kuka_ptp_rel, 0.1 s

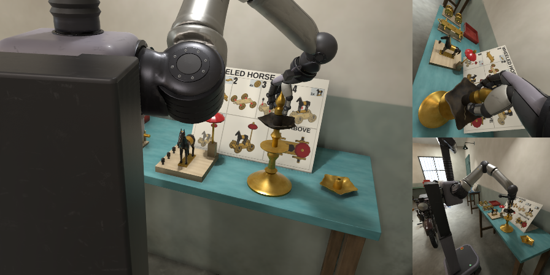R joints 131 0 -55 107 -93 73 51, 432 -358 242, 0 0 -100, 84 54 0, 35, tips 12 15 104, 18 63 105, 3 63 105, -10 63 102. Torso joints 838. Base. Camera -431 -215 566, 90 5 -44, 7 -100 4

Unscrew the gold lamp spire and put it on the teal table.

PTP_REL {A1 0.51, A2 -4.13, A3 1.16, A4 3.71, A5 5.72, A6 -7.09, A7 8.24}
GRIP(35.5)
